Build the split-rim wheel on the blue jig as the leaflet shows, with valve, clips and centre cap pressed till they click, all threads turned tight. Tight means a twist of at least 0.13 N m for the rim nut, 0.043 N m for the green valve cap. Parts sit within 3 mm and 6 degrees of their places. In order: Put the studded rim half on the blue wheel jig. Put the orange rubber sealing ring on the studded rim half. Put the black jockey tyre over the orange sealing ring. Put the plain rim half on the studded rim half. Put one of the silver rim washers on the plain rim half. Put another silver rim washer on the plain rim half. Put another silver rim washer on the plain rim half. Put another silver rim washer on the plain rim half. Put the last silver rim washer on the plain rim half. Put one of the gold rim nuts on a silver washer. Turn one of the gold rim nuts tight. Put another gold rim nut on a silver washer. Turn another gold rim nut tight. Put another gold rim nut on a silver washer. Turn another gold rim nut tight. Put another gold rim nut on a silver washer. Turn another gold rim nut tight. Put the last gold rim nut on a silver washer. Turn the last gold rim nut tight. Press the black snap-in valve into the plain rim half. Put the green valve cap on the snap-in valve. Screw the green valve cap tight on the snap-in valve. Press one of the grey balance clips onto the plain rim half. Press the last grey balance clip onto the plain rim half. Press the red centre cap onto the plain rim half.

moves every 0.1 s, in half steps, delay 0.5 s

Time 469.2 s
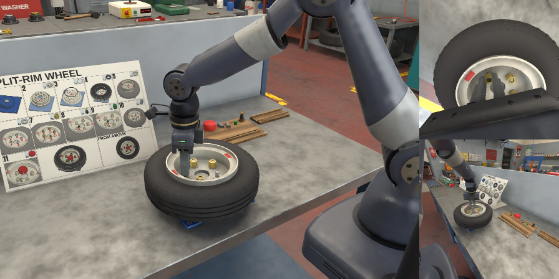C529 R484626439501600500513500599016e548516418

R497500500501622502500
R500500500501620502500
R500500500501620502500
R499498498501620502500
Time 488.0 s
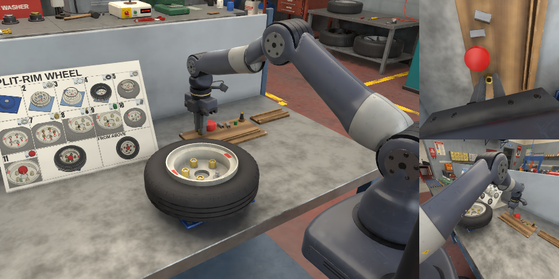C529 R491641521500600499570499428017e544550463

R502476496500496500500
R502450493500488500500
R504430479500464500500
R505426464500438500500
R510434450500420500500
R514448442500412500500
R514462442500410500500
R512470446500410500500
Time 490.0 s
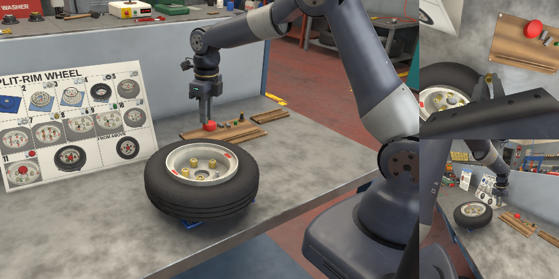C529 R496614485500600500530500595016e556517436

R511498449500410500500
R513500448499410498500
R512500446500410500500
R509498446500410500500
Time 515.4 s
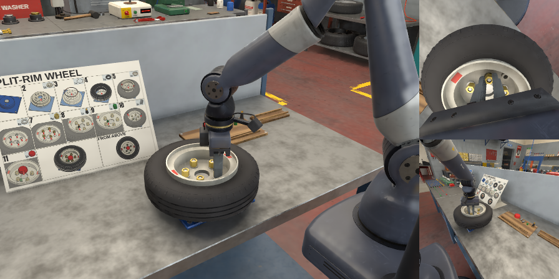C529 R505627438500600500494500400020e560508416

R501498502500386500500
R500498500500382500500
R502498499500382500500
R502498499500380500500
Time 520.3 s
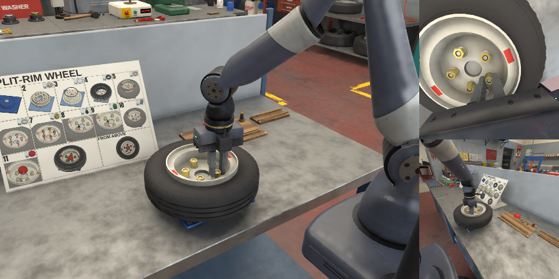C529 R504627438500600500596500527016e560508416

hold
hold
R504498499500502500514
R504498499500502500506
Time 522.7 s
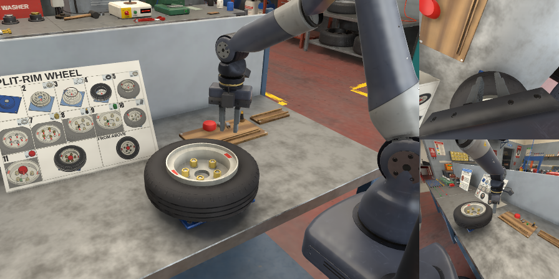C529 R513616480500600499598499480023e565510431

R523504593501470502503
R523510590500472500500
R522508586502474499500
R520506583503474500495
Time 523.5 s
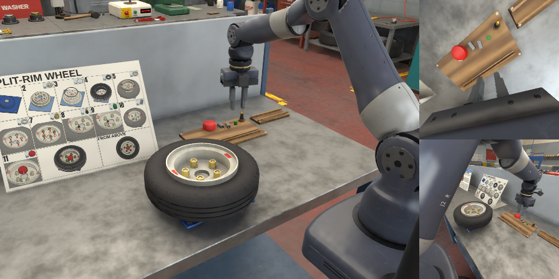C529 R522618524501600499596500528025e564527458

R512528546501484502500
R509528528500492500500
R504516512
R502504503
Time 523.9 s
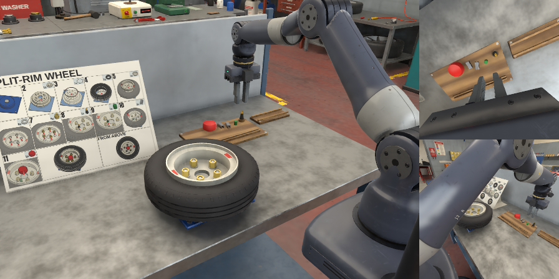C529 R525620540501600499589500545020e564536467

hold
hold
hold
hold
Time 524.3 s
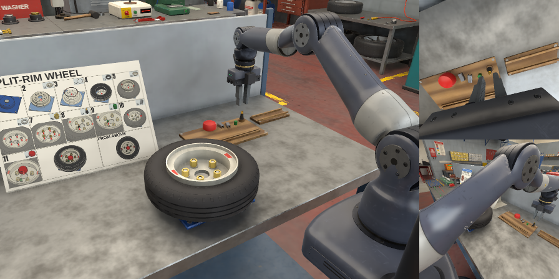C529 R527626549501600499585500553020e564547474

R500496497
R500496497500498500500
R500498497
hold
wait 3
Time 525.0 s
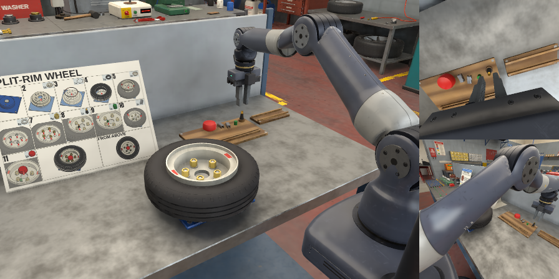C529 R528627549501600500585500553020e564548475

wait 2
R502508499
R500518497
R500520497
R500516497
R500516497
R500516497
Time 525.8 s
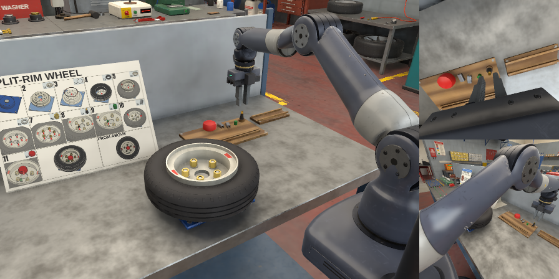C529 R527626549501600500584500554020e564548475

R500516500
R500514500
hold
R502500499
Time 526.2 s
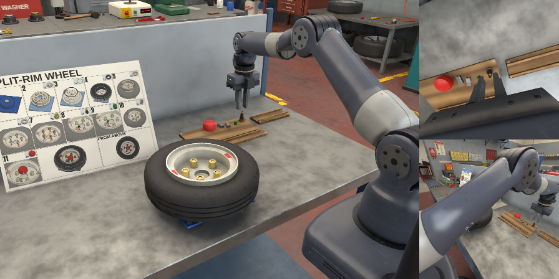C529 R527631549501600500584500554020e563549475

R502498499501500502480
hold
hold
hold
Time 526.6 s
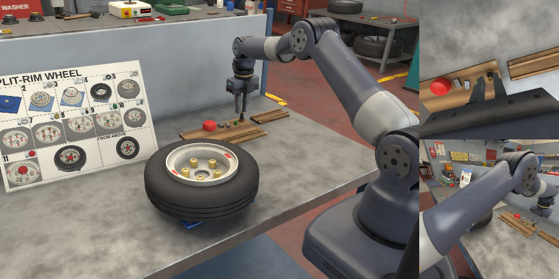C529 R527634549501600500584500554020e563551476

hold
hold
hold
hold
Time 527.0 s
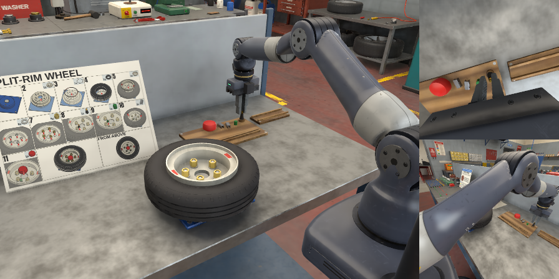C529 R527635549500600500584500554009e563551476

R501470494
R498442487
R493422465
R488420441
R483430418
R482446400
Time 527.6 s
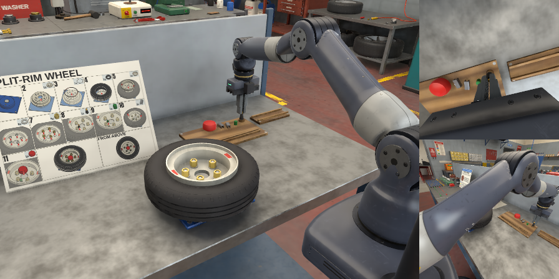C529 R527635549500600500584500554006e563551476

R483462395
R483472395
R482482393
R480486394
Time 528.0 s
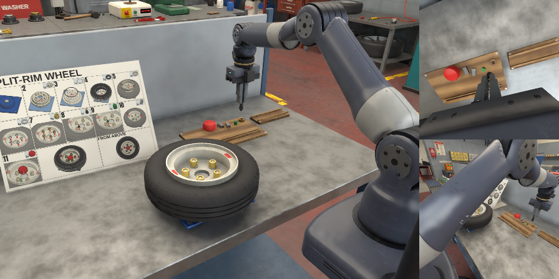C529 R525618539500600500584500554006e564534465

R480488394
R480488394
R479488393
R479490393
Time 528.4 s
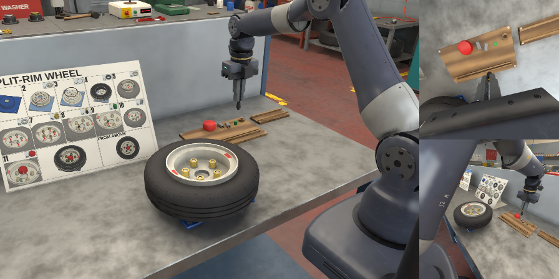C529 R521611520500600501584500554006e565522453

R482494396
R482496396
R480496394
R478498394
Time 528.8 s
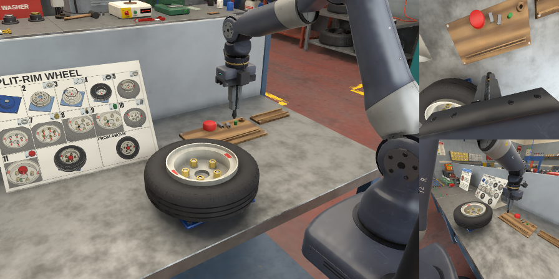C529 R516609497500600501584500554006e566513439

R477498397
R478500398
R482502403
R484506409
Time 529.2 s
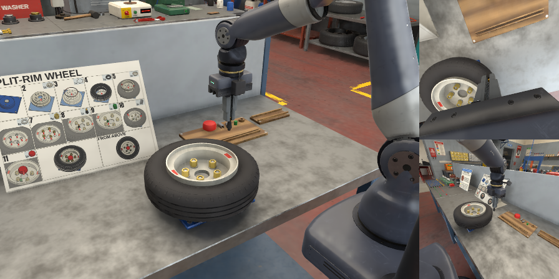C529 R511607471500600501584500554006e569506424

R486510418
R486514428
R493520450
R497524472
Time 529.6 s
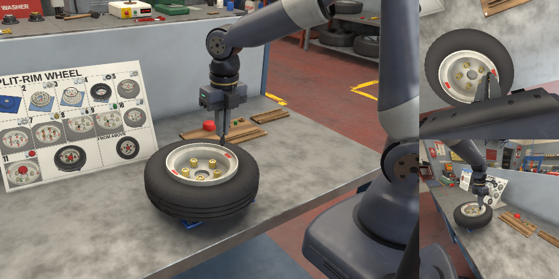C529 R506607451500600501584499554006e570504417

R500514490
hold
hold
hold
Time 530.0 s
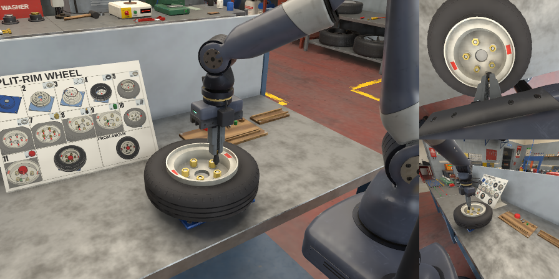C529 R502610433500600501584500554006e569503411

hold
R501500502
R502500503
hold
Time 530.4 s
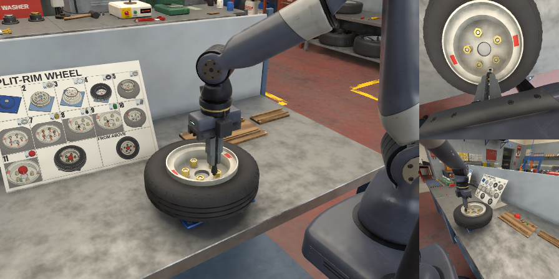C529 R501613429500600500584500554006e567504410

hold
R503500500
hold
hold
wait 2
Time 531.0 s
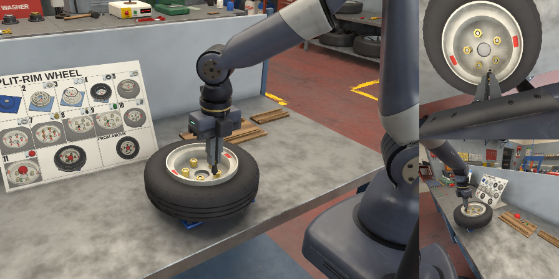C529 R502613429500600500584500554006e567504411

hold
R502508499
R503518498
R503522498
R503518498
R502510499
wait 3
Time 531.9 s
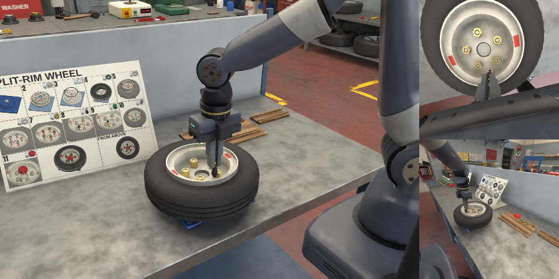C529 R502616429500600500584500554006e565505411

hold
hold
hold
R506500501
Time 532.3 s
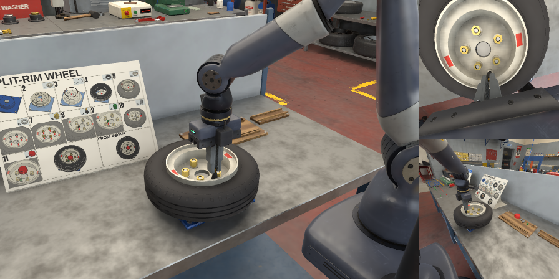C529 R502618429500600500584500554006e565505411

R507500500
R504504499
R503510500
R503514500
R503516500
R503520500
R503522500
R503520500
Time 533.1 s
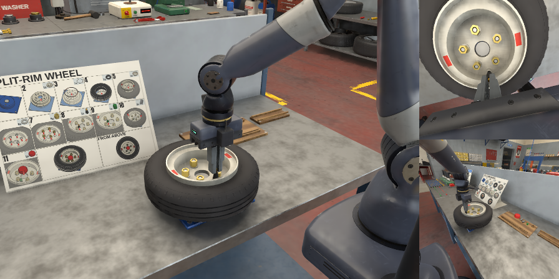C529 R502619429500600500584500554006e565505411

hold
hold
R504506499
R504500499
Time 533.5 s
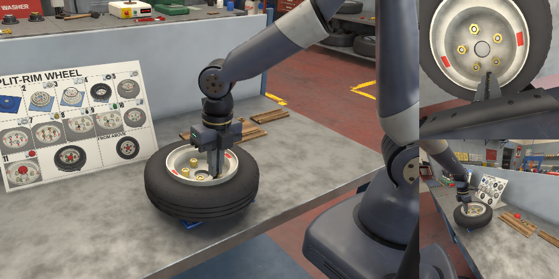C529 R502621429500600500584500554006e563506411

R504498499
R503496500
hold
hold
R503494498
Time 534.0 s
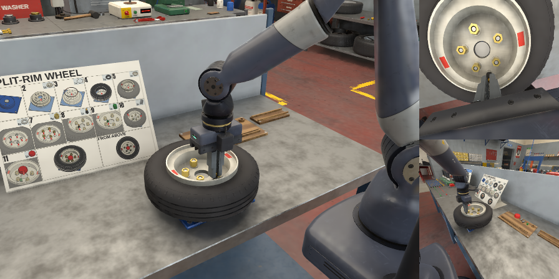C529 R502621429500600500584500554006e563506412

hold
hold
R503494498499500498514
R503494498499500498509
hold
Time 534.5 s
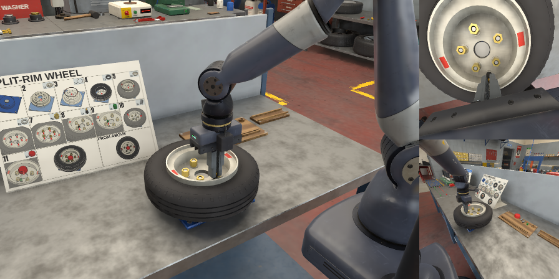C529 R502621429500600500584500554006e563506411

R501498502
hold
hold
hold
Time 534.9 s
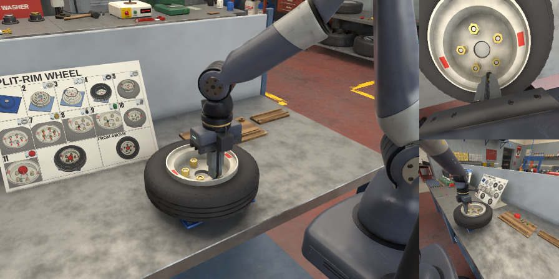C529 R502621429500600500584499554009e563506411

R503478500
R504458505
R506458525498494501500
R510468550500486500504
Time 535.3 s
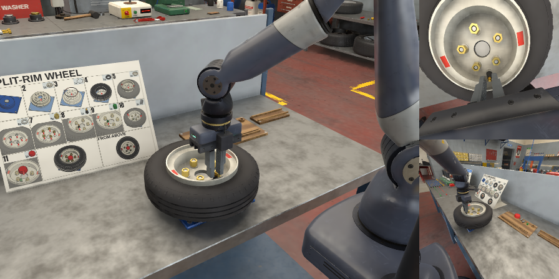C529 R502621429501600500584499554015e563506411

R514478575500478500500
R518486590500474500500
R518492600500474500500
R518494604500472500500
R520496606501472502500
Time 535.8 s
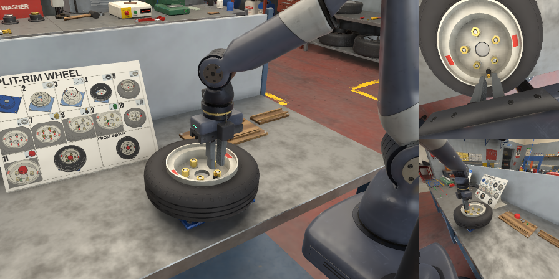C529 R503614431500600500583500555015e567504411

R521496607503472500500
R520500603502472499500
R519506601502472499500
R518508600501474502500
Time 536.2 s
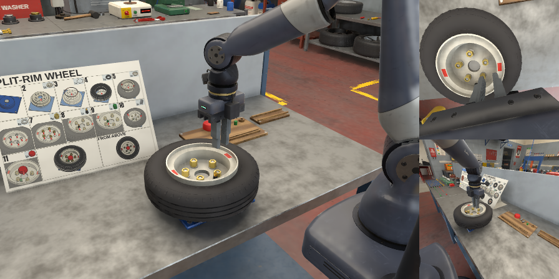C529 R506611449500600499572500569019e568505417

R519504598501474502500
R519504598502474499500
R518504597502474499504
R514508595501476502500
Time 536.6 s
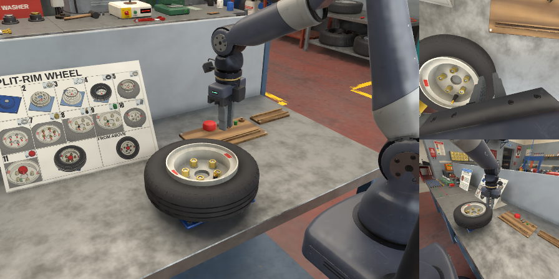C529 R510610472500600499556500583019e567508427

R516512594501476502500
R516516588502476499500
R517518580502478499500
R515520574501480502500
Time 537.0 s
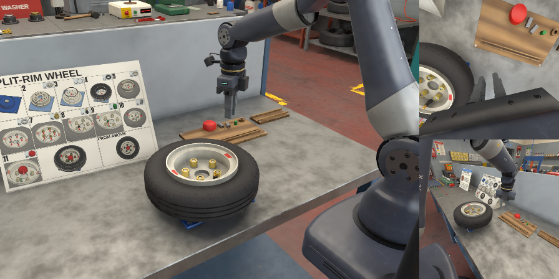C529 R514612496501600499536500593020e564515442

R514524572501480502503
R513532570502480499500
R515540566502482499496
R511544554501486502500
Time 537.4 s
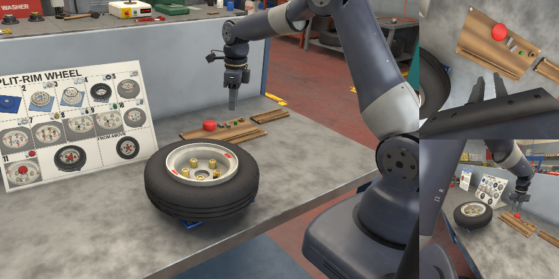C529 R517614514500600499520500598023e563522452

R507548542501488502500
R505546524
R506540511
R504522505501498502500
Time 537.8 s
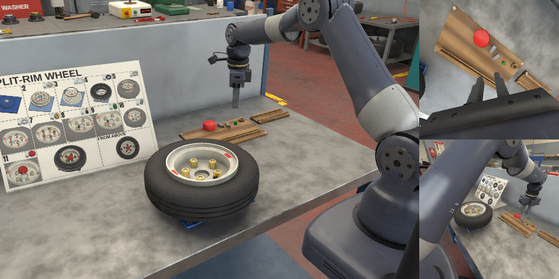C529 R520620530501600500504500600026e562533463

R503506500
hold
R500498497
hold
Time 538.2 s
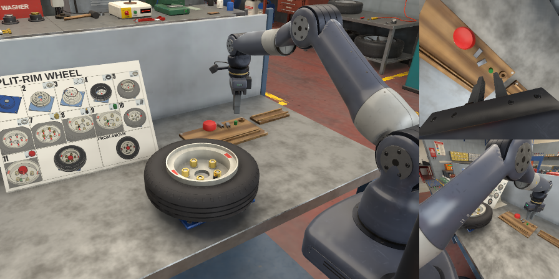C529 R522631540500600500496500600022e561543470

hold
R500498497
hold
R500498497
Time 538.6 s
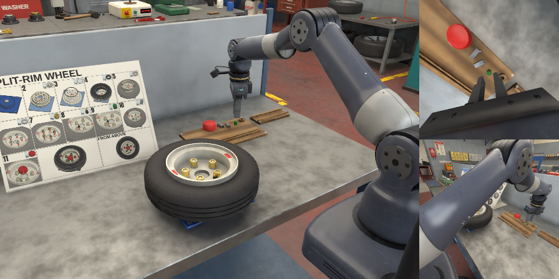C529 R522634540500600500495500600022e561545471

hold
hold
hold
hold
hold
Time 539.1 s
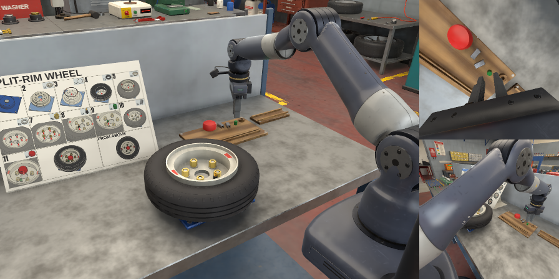C529 R522634540500600500495500600022e561544471

hold
R502508499
R500518500
R500520500
R500516500
R500514497
R500516497
R502514499
R502512499
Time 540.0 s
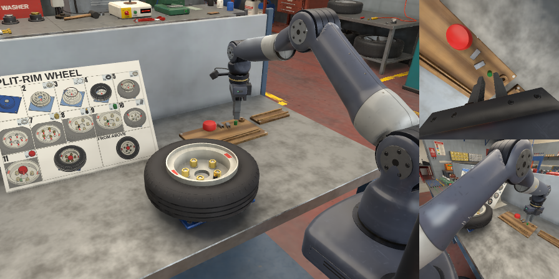C529 R522636540500600500495500600022e560545472

R502508499
hold
hold
R502498499500500500478
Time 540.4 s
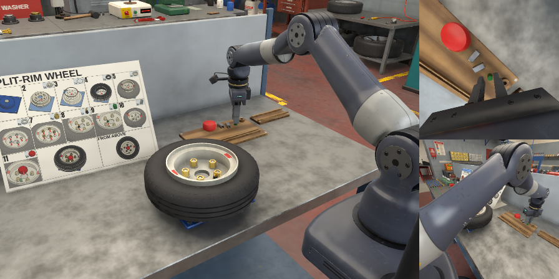C529 R522640540500600500495500600022e560547472

hold
hold
hold
hold
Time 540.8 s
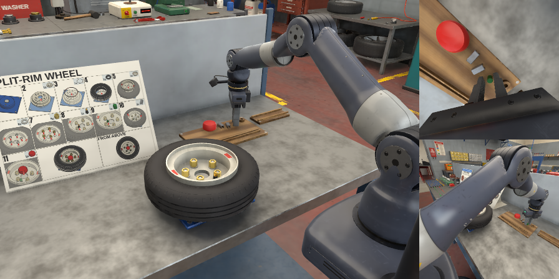C529 R522642540500600500495500600022e560548473

hold
R502472499
R502444496500498500500
R501424482500488500500
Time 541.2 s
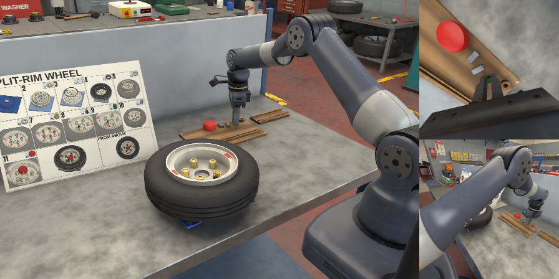C529 R522642540500600500495500600012e560548473

R495416464500476500500
R491418442500462500500
R488428424500452500500
R485444411500444500500
R485456404499438498500
